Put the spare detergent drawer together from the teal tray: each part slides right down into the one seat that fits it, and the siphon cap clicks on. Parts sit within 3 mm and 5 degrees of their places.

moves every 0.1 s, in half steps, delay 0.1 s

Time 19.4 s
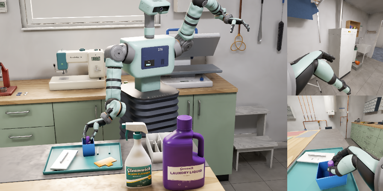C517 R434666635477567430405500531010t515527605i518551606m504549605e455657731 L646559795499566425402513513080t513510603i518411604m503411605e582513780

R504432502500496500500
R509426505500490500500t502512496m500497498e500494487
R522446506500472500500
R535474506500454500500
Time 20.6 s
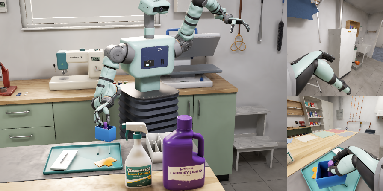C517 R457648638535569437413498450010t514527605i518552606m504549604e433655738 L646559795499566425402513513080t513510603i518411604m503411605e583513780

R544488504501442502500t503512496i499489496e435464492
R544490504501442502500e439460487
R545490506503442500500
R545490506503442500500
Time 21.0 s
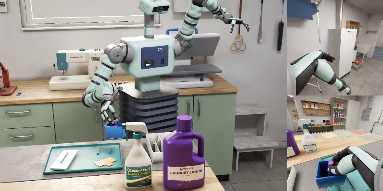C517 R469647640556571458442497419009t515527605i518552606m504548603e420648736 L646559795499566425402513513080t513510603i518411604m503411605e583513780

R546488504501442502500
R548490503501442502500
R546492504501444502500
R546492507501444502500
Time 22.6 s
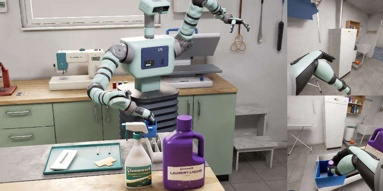C517 R509649651532575558588500452009t515528605i518552606m504547603e439626696 L646559795499566425402513513080t513510603i518411604m503411605e582513780

R511500504500488500500
R502498503500496500500
R498496504
hold
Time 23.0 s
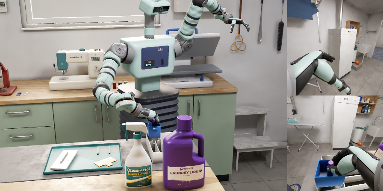C517 R512650652525575561593500463009t516527605i518552606m504547604e445624694 L646559795499566425402513513080t513510603i518411604m503411605e582513780

hold
R499494498497494500500
R498490494494488499500
hold
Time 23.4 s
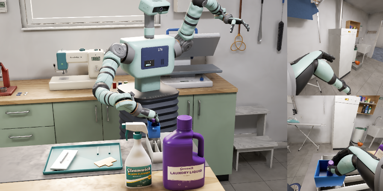C517 R512650652524576561593499464009t516527605i518552606m504547604e445624693 L646559795499566425402513513080t513510603i518411604m503411605e582513780

R498496501497498500500
R498496501
hold
R500496503
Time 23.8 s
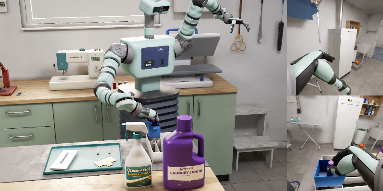C517 R511650651522577560595498468009t516527605i518552606m504547604e446623693 L646559795499566425402513513080t513510603i518411604m503411605e582513780

hold
hold
R500502503
R500506503499498498500
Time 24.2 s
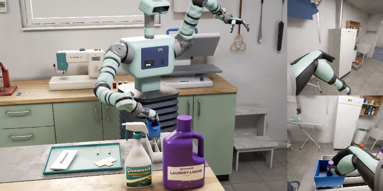C517 R511650651522577560595498468009t516527605i518552606m504547604e446623693 L646559795499566425402513513080t513510603i518411604m503411605e582513780

R500508503
R500508503497498500500
R500508503
R500506503
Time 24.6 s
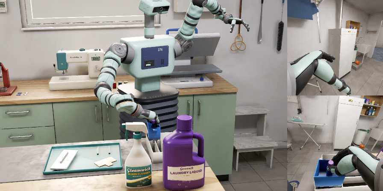C517 R511652651521578559595497469009t516527605i518552606m504547604e447623693 L646559795499566425402513513080t513510603i518411604m503411605e582513780

R500502503497500500500
R498498504493500498500
R499498508488500497500
R500498513486500498500
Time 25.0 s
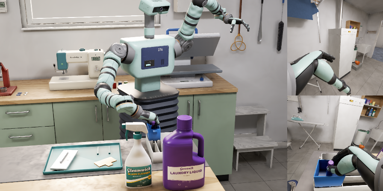C517 R511654651522579557595496469009t516527605i518552606m504547604e446625694 L646559795499566425402513513080t513510603i518411604m503411605e582513780

R498498514490500500500
R498496514
R499500508502500499500t500512496i499488496
R500506500507500499500
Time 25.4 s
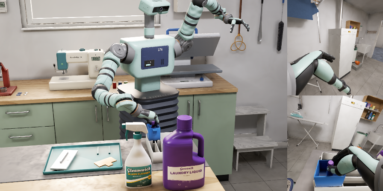C517 R511654654522583551595493470009t516527605i518552606m504547604e443627696 L646559795499566425402513513080t513510603i518411604m503411605e582513780

R500508497508500501500
R501506494508500501500
R501504494508500501500
R500502497
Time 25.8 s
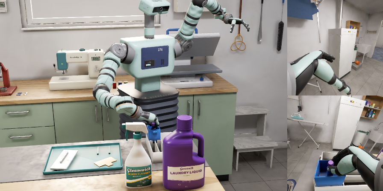C517 R511656653522580556595495469009t516527605i518551606m504548604e445626695 L646559795499566425402513513080t513510603i518411604m503411605e582513780

hold
hold
R498506501501502502500
R499516498
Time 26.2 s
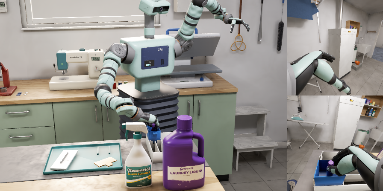C517 R511657652522579557595496469009t516527605i518551606m504548604e447626695 L646559795499566425402513513080t513510603i518411604m503411605e582513780

R500518500
R500518503
R500520503
R500520503
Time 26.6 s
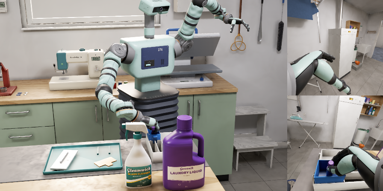C517 R511661652522579558595497468009t515527605i518551606m504548604e448627695 L646559795499566425402513513080t513510603i518411604m503411605e582513780

R500514503
R500508503
R500502503
R498500501
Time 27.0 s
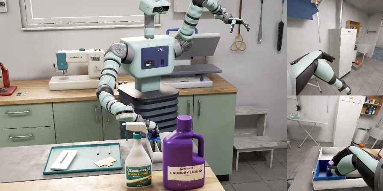C517 R511665652522579558595497468009t515527605i518551606m504548604e449628695 L646559795499566425402513513080t513510603i518411604m503411605e582513780

hold
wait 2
Rt500506499i499494499
Rt499500500i500499500
R500496503t500499500i500501500m500501500
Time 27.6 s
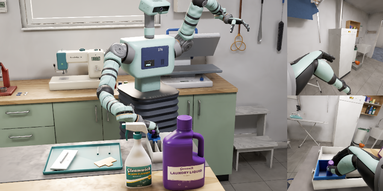C517 R511665652522579558595497468010t516527605i518552607m504548604e450628695 L646559795499566425402513513080t513510603i518411604m503411605e582513780

Rt500499500i500501500m500502500
Rt500498499i500502499m500503500
Rt500497499i500503499m500504500
Rt499493500i500508499m500508501
Rt498495500i500506500m500508501
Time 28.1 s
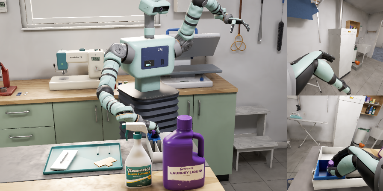C517 R511665652522579558595497468017t515524604i518555606m504552604e450628695 L646559795499566425402513513080t513510603i518411604m503411605e582513780

Ri500503500
hold
Rt499500500m500501500
hold
Ri500499500
hold
R498484504
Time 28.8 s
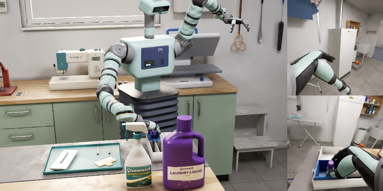C517 R511665652522579558595497468027t513520605i518560606m504559605e450628695 L646559795499566425402513513080t513510603i518411604m503411605e582513780

R498460504
R498438501
R498420501
R500420503
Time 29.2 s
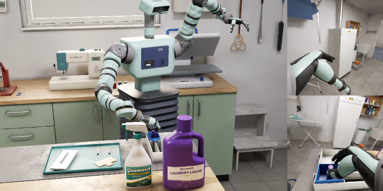C517 R511658652522579557595497468026t513520605i518559606m504559605e447626695 L646559795499566425402513513080t513510603i518411604m503411605e582513780

R500434503
R500456503
hold
R498494501
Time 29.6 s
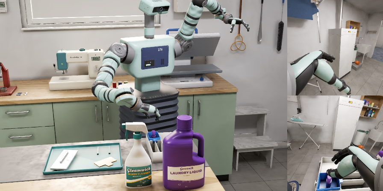C517 R511645652522579557595497468026t513520605i518559606m504559605e444621692 L646559795499566425402513513080t513510603i518411604m503411605e582513780

hold
hold
B501497498
B503490494
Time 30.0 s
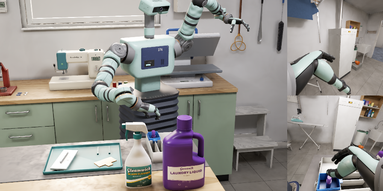C517 R511644652522579558595497468026t513520605i518559606m504559605e444621692 L646559795499566425402513513080t513510603i518411604m503411605e582513780

B505480487
B508469480
B511459474
B513451469
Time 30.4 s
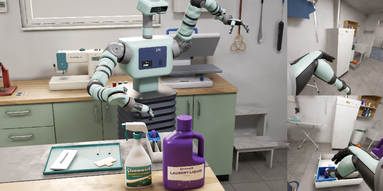C517 R501644647523579556594497465026t513520605i518559606m504559605e434621689 L641559785496565424402513517080t513510603i518411604m503411605e575513771

B514445465
B515440462
B516437461
B516437460
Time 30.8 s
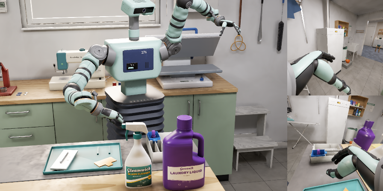C517 R466644631530579554589497455026t513520605i518559606m504559605e404621681 L619559754488566426405513527080t513510603i518411604m503411605e554513748

B515438460
B515441463
B514446466
B512453470
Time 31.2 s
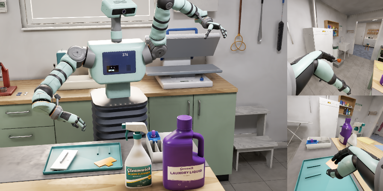C517 R425644620536579550583497445026t513520605i518559606m504559605e371621677 L592558723480566428409513538080t513510603i518411604m503411605e527513725

B510462476
B507472482
B505483489
B502493495
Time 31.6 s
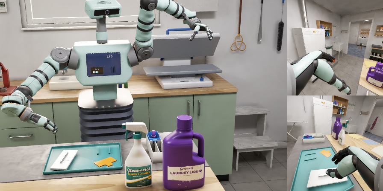C517 R398645615540578547579497439026t513520605i518559606m504559605e349621676 L572558705474566429412514545080t513510603i518411604m503411605e510513713

hold
hold
hold
hold
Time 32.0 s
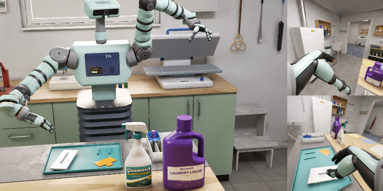C517 R397644615540579547578497438026t513520605i518559606m504559605e346621676 L572559704473566429412513546080t513510603i518411604m503411605e507513711

hold
hold
hold
hold
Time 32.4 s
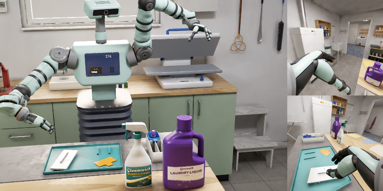C517 R396644615540579547578497438026t513520605i518559606m504559605e347621676 L571558703473566430412514546080t513510603i518411604m503411605e507513711

R502498503 L504500505
R501508502e498506497 L501508502e497508500
R501526502e492520496 L499524498e498524501
R498542501e489534496 L499540498e500536500
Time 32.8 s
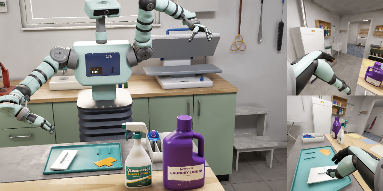C517 R396645615540579547578497438026t513520605i518559606m504559605e346621676 L572559704473566429412513546080t513510603i518411604m503411605e507514711

R498548501e489540496 L502548499e504540499
R501544502e489540496 L501546502e503538500
R501538502e489538496 L501540504e500538500
R500534503500500500500e486536495 L501536507e500538500
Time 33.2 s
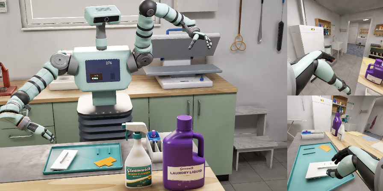C517 R396656615540579547578497438026t513520605i518559606m504559605e344630675 L571570702473566430412513546080t513510603i518411604m503411605e508522711

R501524504e485534494 L501526507e494536502
Re486518495 L499510506e492522506
R500496503 L499498506e494506505
R500492503
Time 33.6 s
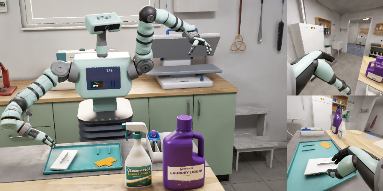C517 R396662615540579547578497438026t513520605i518559606m504559605e340637675 L571576703473566429412513546080t513510603i518411604m503411605e507529712

hold
hold
hold
Rt500498500i500503500m500499499
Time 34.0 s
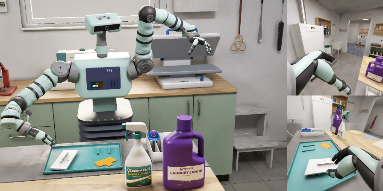C517 R396661615540579547578497438026t513520605i518559606m504559605e340636675 L571576704473566429412513546080t513510603i518411604m503411605e507528713

Rt499490501i498512501m500488491
Rt500479501i497522500m501480477
Rt500474499i496525498m501482468
Rt500479497i496518497m502490471
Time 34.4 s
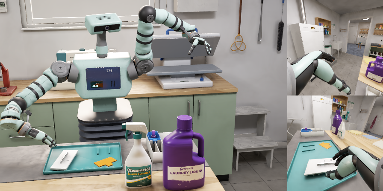C517 R396662615540579547578497438036t512510606i516571607m504546595e340636675 L571576703473566430412513546080t513510603i518411604m503411605e507528713

Ri498509498m501497483
Rm500499493
Rm500500495
hold
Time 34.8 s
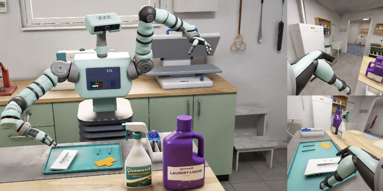C517 R396662615540579547578497438060t513490603i513589604m505536566e340636675 L571576703473566429412513546080t513510603i518411604m503411605e507528713

L501498504
L506498508501496502500
L511496514503490500500
L516494521506486501500e504510479
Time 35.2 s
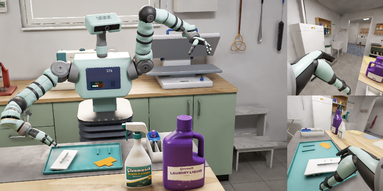C517 R396662615540579547578497438061t512489603i513589604m505537563e340636675 L572576704474566429411513545080t513510603i518411604m503411605e507528712

L521492527507482502500e509514473
L525488536507476502500e509516470
L529484543508470501500e511520466
L530478548511464501500e511526459
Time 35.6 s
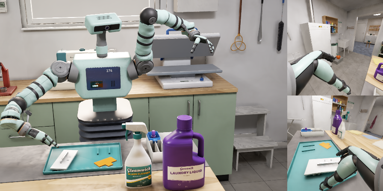C517 R396662615540579547578497438061t512489603i513589604m505537563e340636674 L576574709483569430406510532080t513510603i518411604m503411605e509531708

L529470553512460499500e513532455
L525462559514456495500e517538451
L521454560517454492500e519544447
L514446557517452489500e521550446
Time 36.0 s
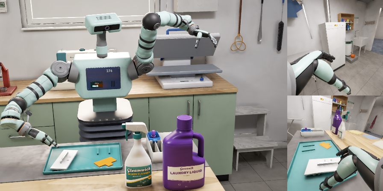C517 R396662615540579547578497438061t512489603i513589604m505537563e340636675 L583569721504575434401509504080t513510603i518411604m503411605e512537699

L503440553522452486500e524558443
L493438549528452481500e526566442
L482440539534456479500e531576443
L471444531544458478500e537586446
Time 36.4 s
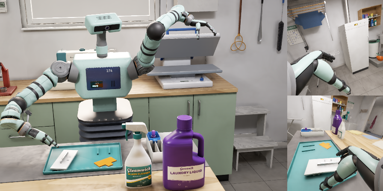C517 R396662615540579547578497438061t512489603i513589604m505537563e340636675 L585557732534583455407522471080t513510603i518411604m503411605e517549688

L460450521554460481500e537594450
L451456512562464482500e541600458
L443464501569466484500e548610468
L436468486574464488500
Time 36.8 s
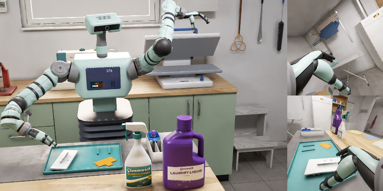C517 R396662615540579547578497438061t512489603i513589604m505537563e340636675 L579547737552585495421546459080t513510603i518411604m503411605e526568677

L428472470577462488500
L422476452580462489500
L418486434583462489500
L416502416584462488500e552636531
